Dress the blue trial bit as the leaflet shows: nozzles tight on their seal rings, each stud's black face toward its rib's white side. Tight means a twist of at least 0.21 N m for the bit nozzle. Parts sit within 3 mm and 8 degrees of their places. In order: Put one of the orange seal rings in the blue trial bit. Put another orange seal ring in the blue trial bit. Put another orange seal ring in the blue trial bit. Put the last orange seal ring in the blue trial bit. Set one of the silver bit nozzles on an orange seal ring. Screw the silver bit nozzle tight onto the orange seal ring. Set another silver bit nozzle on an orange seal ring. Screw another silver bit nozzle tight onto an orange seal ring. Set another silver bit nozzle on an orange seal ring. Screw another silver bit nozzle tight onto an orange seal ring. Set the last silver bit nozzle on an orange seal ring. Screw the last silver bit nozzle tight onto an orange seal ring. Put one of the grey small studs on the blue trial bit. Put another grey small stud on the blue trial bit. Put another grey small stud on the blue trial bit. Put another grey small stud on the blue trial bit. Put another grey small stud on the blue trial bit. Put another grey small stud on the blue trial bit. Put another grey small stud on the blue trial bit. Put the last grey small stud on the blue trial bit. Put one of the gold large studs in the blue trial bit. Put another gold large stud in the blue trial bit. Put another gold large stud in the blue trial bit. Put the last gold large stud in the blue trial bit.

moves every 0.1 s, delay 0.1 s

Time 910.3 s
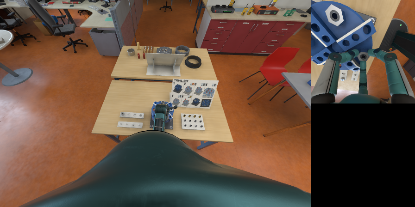C558 R516691341500600500466500406027t500478653i519511653m482510653e503646261

R500500500500515500500t500510497i489494495m510494495
R500500500500518500500t500513495i485491492m514492492
R499500500500518500500i486492493
R499499500500518500500
R499499500500519500500
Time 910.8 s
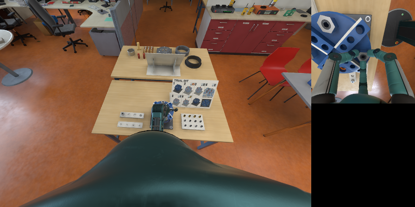C558 R516691341500600500442500419023t500480652i518510652m484509652e502646262

R500499500500519500500t500512495i486492493
R500499499500519500500
R499499500500518500500
R499499500500518500500
R499499500500518500500
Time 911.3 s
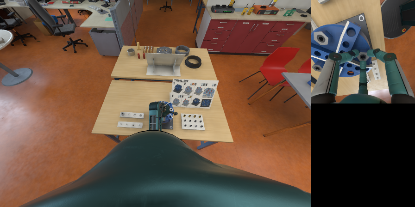C558 R516691341500600500418500442023t500480652i517510652m484509652e501645266

R499499500500519500500t500514494i484491492m515491492
R499499500499519500500t500512495i486492493m513492493
R499499500499519500500
R499499499500518500500t500514494i484492492m515491492
R499499499500518500500t500516493i482490491m517490491
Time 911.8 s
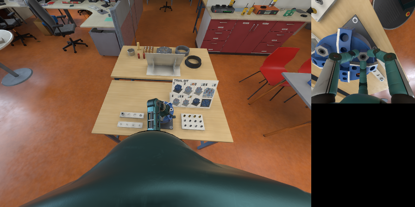C558 R516691341500600500404500473023t500480652i517510652m484509652e501644271

R499500499500518500500i481490490m518490490
R499500499500519500500i481490490
R499500499500519500500i481490490
R499500499499518500500
R499500499499517501500
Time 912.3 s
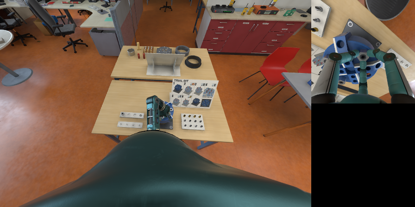C558 R516691342500600501400500505022t500480652i517510652m484509652e500642277

R499500499499514501500
R499500499500510500500
R500500499500507500500t500516492i481491490
R500500499500504500500i481491490
Ri481491490
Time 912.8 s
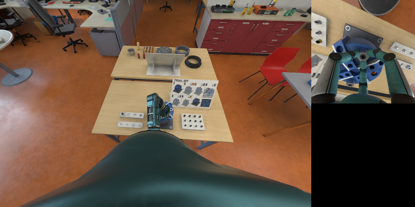C558 R517691342500600500403500525022t500480652i517510652m484509652e501641280

Ri481491490
Ri481491490
Ri481491490
R499499499t500508497i490495496m509495496
R499498499t500499500i499500500m501500500
R499496499500499500500i501500500m499500500
R500494499500496500500t500499500i501501500m499501500
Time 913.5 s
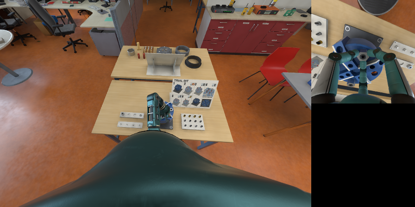C558 R516691341500600500403500525026t500478653i518510653m482510653e501641280

R500494499500491500500t500499499i502501499m499501499
R500496500500486500500t500498499i502501499m499501499
R500499500500482500500t500495500i505503500m495503500
R501500500500481500500
R501501501500481500500
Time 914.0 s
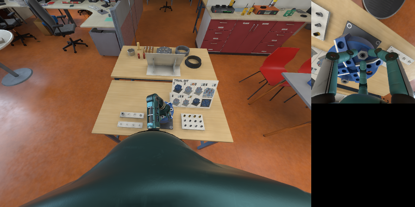C558 R517689341500600500400500500035t500474652i522513652m478513652e501642276

R500500501500481500500m498501500
R499500500500480500500t500499500
R499500500501480500500
R500500499500481500500
R500500500500481500500
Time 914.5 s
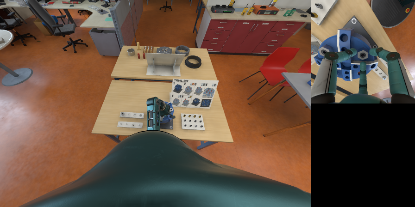C558 R516689342500600500406500466039t500472652i524514652m476514653e501644271

R500500500500481500500
R500500500501481500500
R500499500501481500500
R500500499500481500500
R500500499500481500500
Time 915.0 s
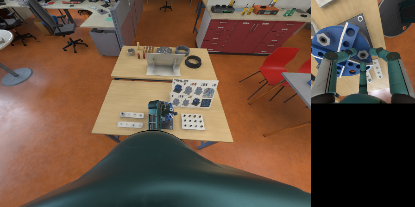C558 R516689341500600500423500437039t500472652i524514652m476514653e502645266

R500500499500481500500
R500500500500481501500
R500502500500483501500
R500504500500487500500
R501504500501492500500
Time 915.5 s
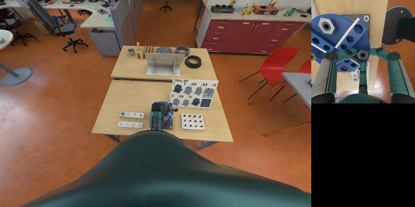C558 R516690341500600500445500416039t500472652i524514652m476514653e502646262

R500504500501495500500
R500503500500497500500
R500502501500498500500
hold
hold
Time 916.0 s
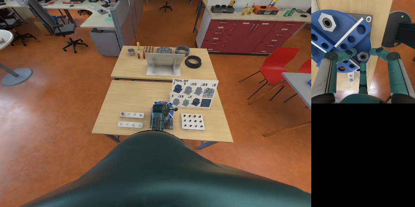C558 R516691341500600500450500413039t500472652i524514652m476514653e502646261

hold
Rt500505500i496498500m504497500
hold
Rt500505500i496498500m504497500
Rt500505500i496498500m505497500
Rt500500501i496498500
Rt500499500i500500499m505497500
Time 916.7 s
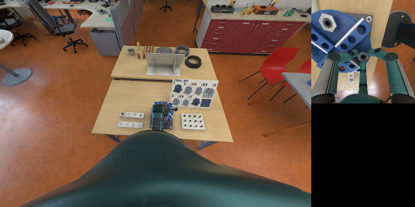C558 R516691341500600500450500413028t500478653i520511653m481511653e502646261

R500500500500502500500t500506497i493496496m507496496
R500500500500506500500t500512495i487493494m512493493
R500500500500511500500i488493495m511494494
R500500500500515500500t500511495i487492494m512493493
R500500500500518500500
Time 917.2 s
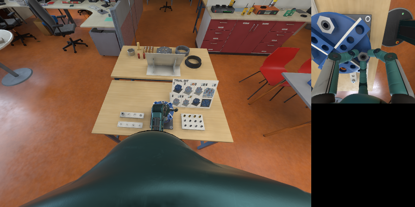C558 R516691341500600500441500419025t500479652i518511652m483510652e502646262

R500500500500520500500i488492494
R499500500500520500500m512493494
R499500500500520500500
R499500500499520500500
R500500499499520500500t500512495i486491493m514492493
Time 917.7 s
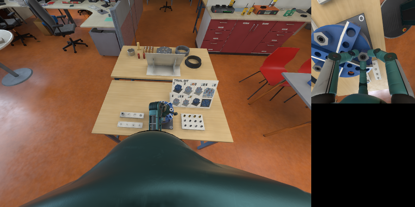C558 R516691342500600501417500444024t500479652i518510652m483510652e501645267

R500499499500519500500t500511496i488492494m512493494
R500499500500519500500i488492494
R499499500500519500500
R499500499500520500500m512492494
R499500499500520500500
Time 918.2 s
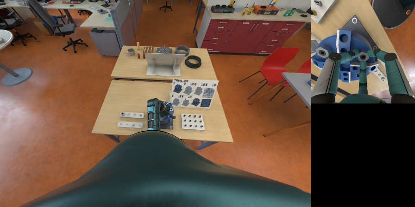C558 R517691341500600500404500472024t500479652i518510652m483510652e501644271

R499500499499520500500t500512494i487491493m514491492
R499500499499519500500t500514494i485490492m516490491
R499500499500519500500t500515493i483489491m518489490
R500499499500518500500i483489491m517489490
R499499499500515501500i484489491m517489490
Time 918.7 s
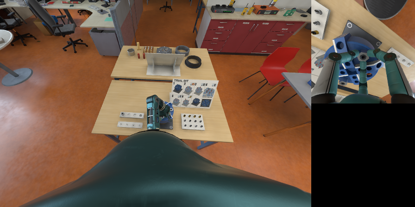C558 R516691341500600501401500510023t500480652i517510652m483510652e500642278

R499500499499511501500i484489491m517489490
R499500499500508500500t500513494i487491493m515490492
R499500499500505500500t500514494i485490492m516489491
Rt500515493i484489491m517489490
Ri484489491m517489490
